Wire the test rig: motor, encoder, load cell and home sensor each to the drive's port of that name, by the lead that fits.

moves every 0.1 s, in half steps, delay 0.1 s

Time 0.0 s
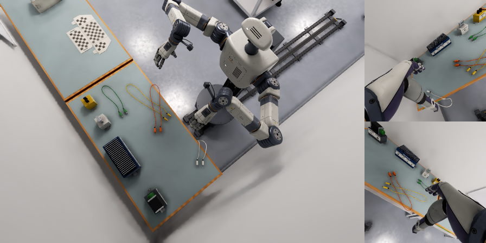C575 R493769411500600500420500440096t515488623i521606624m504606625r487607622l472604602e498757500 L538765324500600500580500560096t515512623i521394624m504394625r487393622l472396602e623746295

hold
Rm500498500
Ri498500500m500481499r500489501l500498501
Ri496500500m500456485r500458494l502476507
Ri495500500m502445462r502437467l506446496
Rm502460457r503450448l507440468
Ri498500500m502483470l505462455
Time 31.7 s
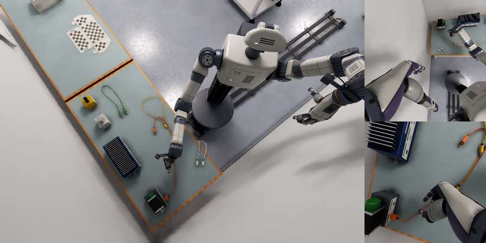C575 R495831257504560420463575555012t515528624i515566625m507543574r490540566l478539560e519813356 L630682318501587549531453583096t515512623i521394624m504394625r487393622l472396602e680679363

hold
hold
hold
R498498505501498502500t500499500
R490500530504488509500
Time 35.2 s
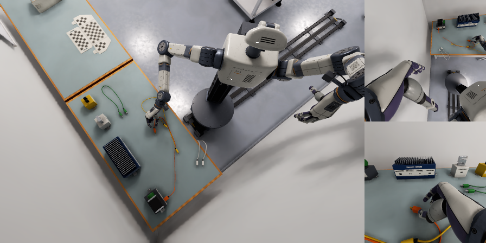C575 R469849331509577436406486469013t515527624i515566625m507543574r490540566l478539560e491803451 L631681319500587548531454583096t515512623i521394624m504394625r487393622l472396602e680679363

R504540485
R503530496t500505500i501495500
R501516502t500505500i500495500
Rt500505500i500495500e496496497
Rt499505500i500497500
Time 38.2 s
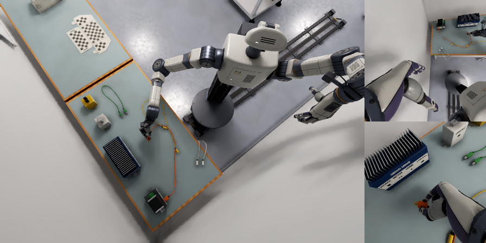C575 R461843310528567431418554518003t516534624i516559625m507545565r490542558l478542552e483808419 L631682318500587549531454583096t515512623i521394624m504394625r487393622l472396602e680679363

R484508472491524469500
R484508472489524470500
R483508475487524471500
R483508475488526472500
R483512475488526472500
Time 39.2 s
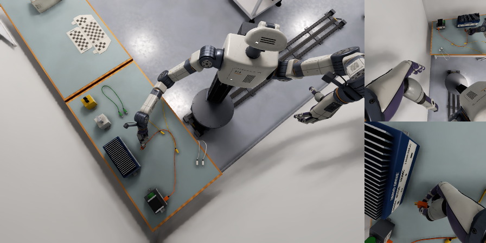C575 R452847295520534408469591527003t516534624i516559625m507545565r490542558l478542552e492817404 L630682318500587549531454583096t515512623i521394624m504394625r487393622l472396602e680679363

R480520483478526475500t502508498i501493498m500500499
R480520483478524478500t502509497i501491497l500500499
R480520483478524478500t502506498i501494498
R485516488483520484500
R493508495491512491500l501500501
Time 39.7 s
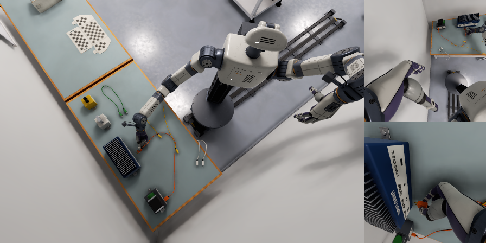C575 R446851290504513401494599513002t516534624i516559625m507545565r490542557l478542552e498822399 L631682318500587549531454583096t515512623i521394624m504394625r487393622l472396602e680679363

Rt499506498
Rm500500501
hold
hold
hold
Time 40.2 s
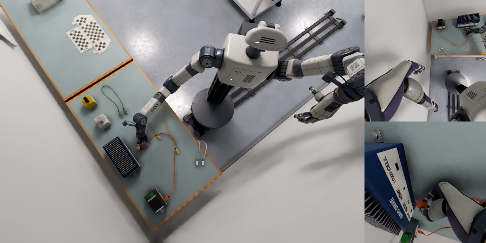C575 R445852289500509400498600509003t515534624i516559625m507545565r490542558l479542552e500823398 L631682318500587549531454583096t515512623i521394624m504394625r487393622l472396602e680679363

hold
hold
hold
hold
hold
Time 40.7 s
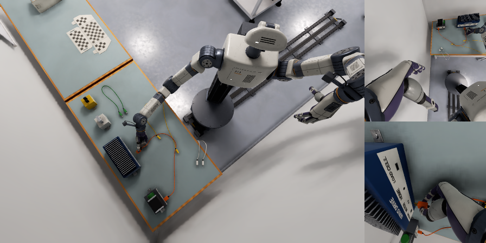C575 R445852289500509400498600509003t515534624i516559625m507545565r490542558l479542552e500823398 L631682318500587549531454583096t515512623i521394624m504394625r487393622l472396602e680679363

hold
hold
hold
hold
hold
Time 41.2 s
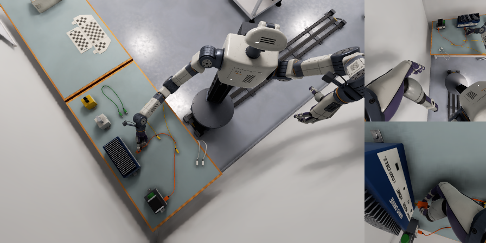C575 R445852289500509400498600509003t515534624i516559625m507545565r490542558l479542552e500823398 L631682318500587549531454583096t515512623i521394624m504394625r487393622l472396602e680679363

hold
hold
hold
hold
hold
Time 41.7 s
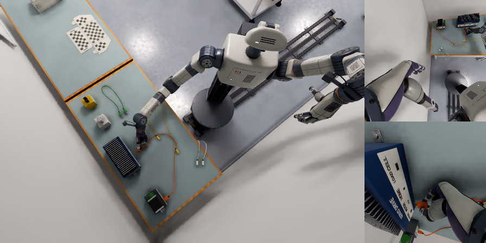C575 R445852289500509400498600509003t515534624i516559625m507545565r490542558l479542552e500823398 L631682318500587549531454583096t515512623i521394624m504394625r487393622l472396602e680679363

hold
hold
hold
R489500492501504497500
R478500484504506494500
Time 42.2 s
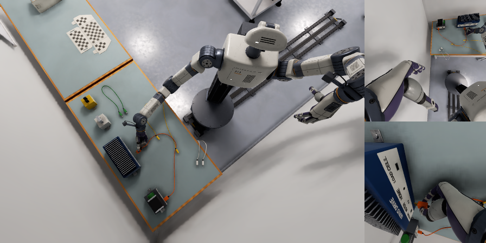C575 R445852289500509400498600509003t515534624i516559625m507545565r490542558l479542552e500823398 L631682318500587549531454583096t515512623i521394624m504394625r487393622l472396602e680679363

R480498483
R487500488
R491500491500502500500
R490498494
R493498495
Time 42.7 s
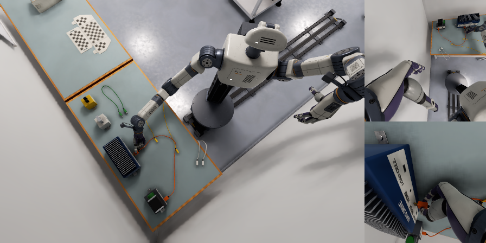C575 R441852286497511401501599511003t515534624i516559625m507545565r490542558l479542552e498820392 L630682318500587549531454583096t515512623i521394624m504394625r487393622l472396602e680679363

R493498495502500499500
R495498494t502507499i501492498m500500499
Rt502509498i501491497r500500499l500500499
Rt502510498i501489497m500500498
Rt502511497i502488496r500501499
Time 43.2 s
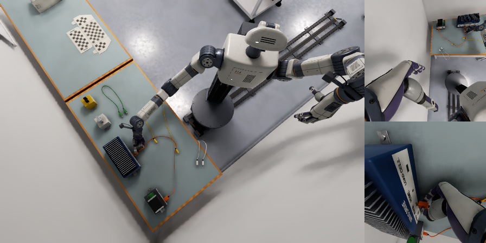C575 R440852285497512401502599511002t514535624i516559625m507545565r490542558l479542552e497819391 L631682318500587549531454583096t515512623i521394624m504394625r487393622l472396602e680679363

Rt503512496i503486495r500501499l500500499
Rt504519493i504479491
R496500500498500501500t504524490i504475488
R493500499t504525490i504474488
R492498497
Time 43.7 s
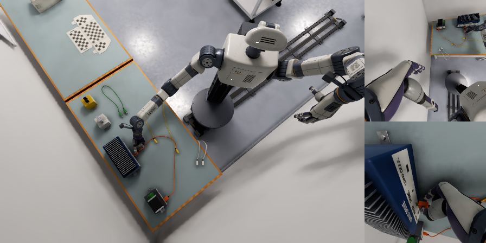C575 R440852285497511401502599511001t514536624i518559626m507545563r490543556l478542551e497819391 L631682318500587549531454583096t515512623i521394624m504394625r487393622l472396602e680679363

R491496496t505524490
R492496493
R492496493500502500500
R489494492
hold
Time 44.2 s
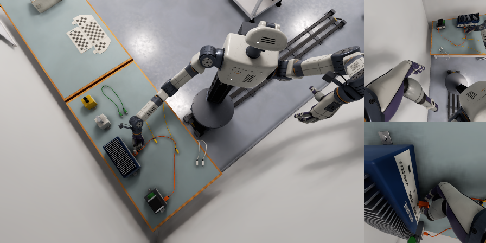C575 R439852285497511401502599511000t513537623i516559625m507545563r490543556l478542551e497819390 L631681318500587549531454583096t515512623i521394624m504394625r487393622l472396602e680679363

R490496494500500500500
hold
hold
R493496495
Rt508527488i506470485
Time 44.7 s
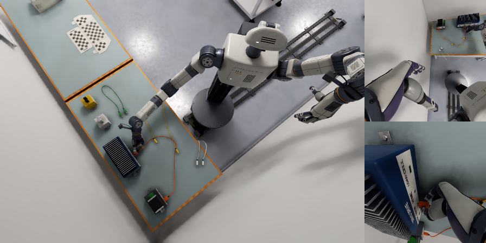C575 R439852285497512401503599512000t512537623i516559625m507545563r490543556l478542551e496818389 L631681318500587548531454583096t515512623i521394624m504394625r487393622l472396602e680679363

Rt508530486i507467483
R490494494t508530485i507467482
R489492492t508531485
R487492491500502500500
R486492489
R485490488500502500500
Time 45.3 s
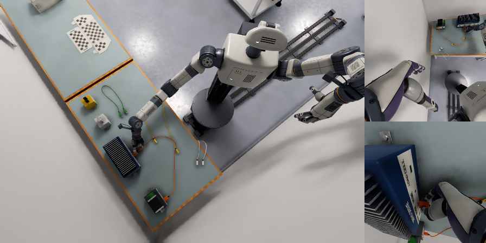C575 R438851285497513401503599512000t512538623i516559625m507545563r490543556l478542551e496817389 L631681319500587548531454583096t515512623i521394624m504394625r487393622l472396602e680679363

R484490486
R484490486500502500500
R486490489t508529486
R485490488t507530485
R485492488
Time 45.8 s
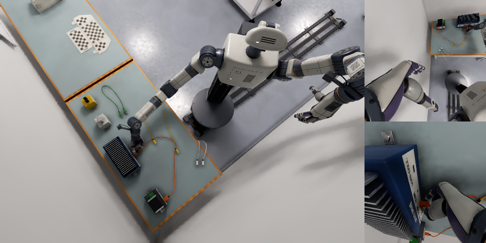C575 R437851284497514401505599514000t512538623i515560626m507545563r490543556l478542551e495816387 L631681319500587548531454583096t515512623i521394624m504394625r487393622l472396602e680679363

hold
hold
R493496495496500504500t508526488i507467484
R501500502t507521491i505471487m500501499
R504502504496502504500t506518493i505475490
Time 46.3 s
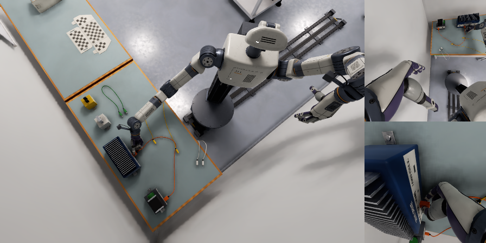C575 R437851284497513401504599513000t511539623i515561626m507545563r490543556l478542551e495816387 L631681318500587548531454583096t515512623i521394624m504394625r487393622l472396602e680679363

R506504508496502504500t505517494i504477491
R506504508497500504500t504515494i504480492
R508502507t503514495i503484494
Ri501483494
Rt500514495i501484494
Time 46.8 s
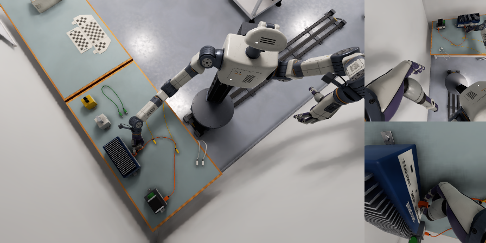C575 R438851284496511401501599511001t514536624i517560626m507546562r490543556l478542551e497818389 L630682318500587549531454583096t515512623i521394624m504394625r487393622l472396602e680679363

Rt500514495
hold
Ri502486495
Rt500507498i501493498
R503500505t499500500i500499500
Rt500498500i500502500
R503500505t500496500i500504500
R507500514t500493500i499507499m500500502r500499502l500499501
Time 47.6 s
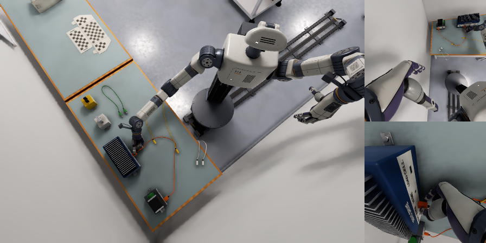C575 R438852285497511401501599511005t514533624i515561626m507546562r490543556l478542551e497819390 L631682318500587549531454583096t515512623i521394624m504394625r487393622l472396602e680679363

R514498529t501494500m500497504r500500504l501497503e501514542
R518490540504494504500i500503500m499498508r500499504l501498505
R515478544510482511500t501499500m499499504
R505470542517474516500m500500503r500497504l500500502
R496472540519470520500m500500502r500498504l500500502
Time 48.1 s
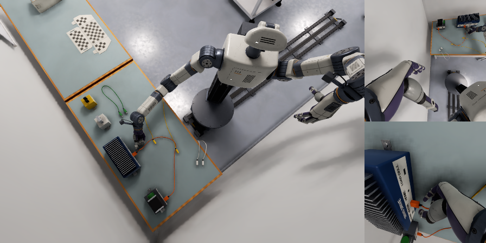C575 R442849294504516401495599516013t515527624i515568626m506543569r490542561l479539556e496820399 L631681318500587549531454583096t515512623i521394624m504394625r487393622l472396602e680679363

R484478539519470520500r500499505
R476482541517470521500m500500502r500500502l500500502
R471484541516470523500m500500502r500500502
R471488541516470523500m500500502l501500502
R471490541514470524500m500500502
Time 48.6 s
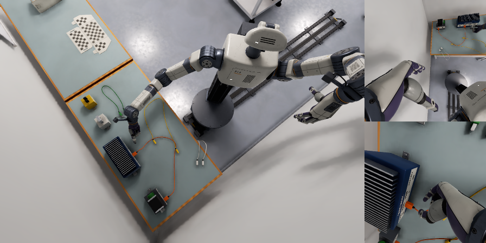C575 R438844305524534409471592527013t515527624i515567626m506543572r490540566l478539558e487812406 L630682318500587549531454583096t515512623i521394624m504394625r487393622l472396602e680679363

R471490541513470525500m500500502
R471490541513472525500m500501502
R471490539511472526500
R471492539509472527500
R471494541507470528500
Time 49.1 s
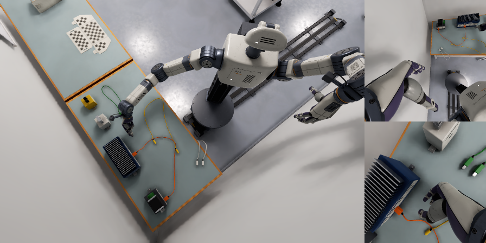C575 R431842316537551422444579525013t515527624i515567626m507544574r490540567l479539559e481805411 L631682318500587549531454583096t515512623i521394624m504394625r487393622l472396602e680679363

R471494541506470526500
R470494542505472527500
R471496541503472528500
R471498541501472529500
R473500540501472529500
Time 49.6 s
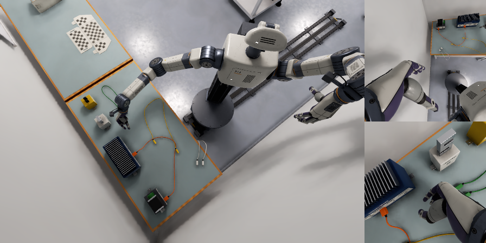C575 R423841327542564435421561510013t515527624i515567626m506544574r490540567l479539559e478800418 L631682318500587549531454583096t515512623i521394624m504394625r487393622l472396602e680679363

R474500542501472529500
R472502543498472528500
R472504543496472529500
R472506543494472528500
R472506543492470529500
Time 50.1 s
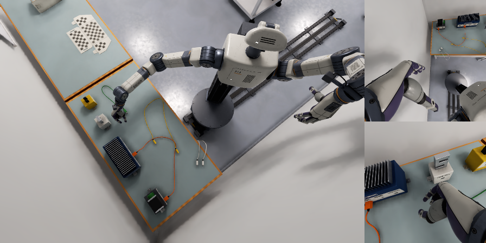C575 R416842339539574445409539487013t515527624i515567626m506544574r490540567l479539559e479799427 L631682318500587549531454583096t515512623i521394624m504394625r487393622l472396602e680679363

R472506543492470529500
R474508542491472527500
R472508543488472526500
R472508543488472526500
R473510545486472525500
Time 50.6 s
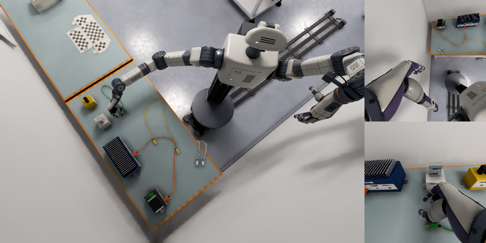C575 R409844350535578448409514460013t515527624i515567626m506544574r490540567l479539559e482802432 L631682318500587549531454583096t515512623i521394624m504394625r487393622l472396602e680679363

R475510544486472525500
R473512545483472524500
R471510544483470524500
R477508534487478518500
R488502517494488510500
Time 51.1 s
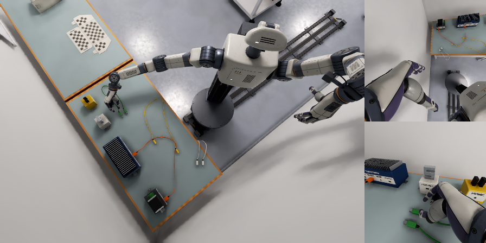C575 R401847362532577445422489439013t515527624i515567626m506544574r490540567l479539559e482804427 L631682318500587549531454583096t515512623i521394624m504394625r487393622l472396602e680679363

hold
hold
R502500499500500500500
R503504496
R515516481
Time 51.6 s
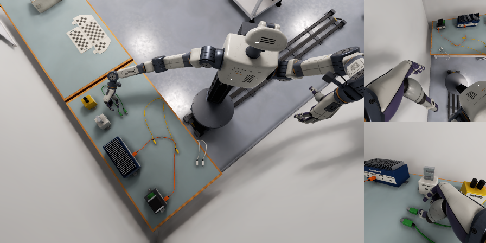C575 R401847363531577445424486437013t515527624i515567626m506544574r490540567l479539559e480803425 L631682318500587549531454583096t515512623i521394624m504394625r487393622l472396602e680679363

R527528464
R529538463
R520542472t500504500i500494500
R509540487
R503532496t500504500i500494499
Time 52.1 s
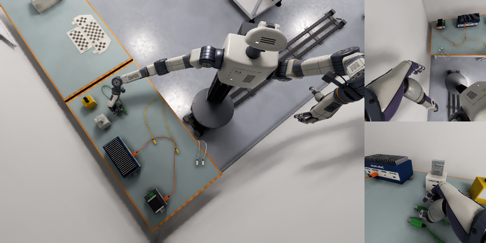C575 R406855356531577445424486437010t515529624i515564626m506544574r490540567l479539559e484808423 L631682318500587549531454583096t515512623i521394624m504394625r487393622l472396602e680679363

R500518500t500498500i501494500
Ri501495500
Ri501495500
Rt499501500i500497499r500500499
R500496500t500508498i501493497m500500498r500501498l500500499
